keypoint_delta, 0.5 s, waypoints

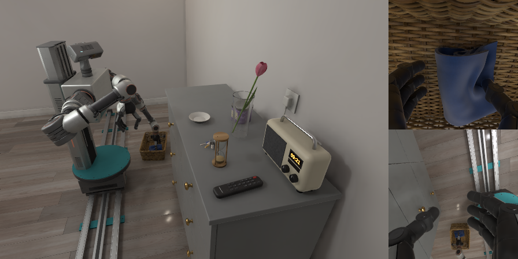R -338 589 1023, 0 100 0, -100 0 -5, 42, tips 0 -31 145, 23 29 147, 0 29 147, -23 29 146. L -385 1334 1917, 0 100 0, 1 0 -100, 87, tips 0 53 145, 23 -50 147, 0 -52 147, -23 -49 147. Base. Camera 1375, 0 51 86, 100 0 0

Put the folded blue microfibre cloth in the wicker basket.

R500500500505500500496500500t500500500i500500500m500500500r500501500 L500493500499500513499499487t500491500i500507500m500509500r500507499
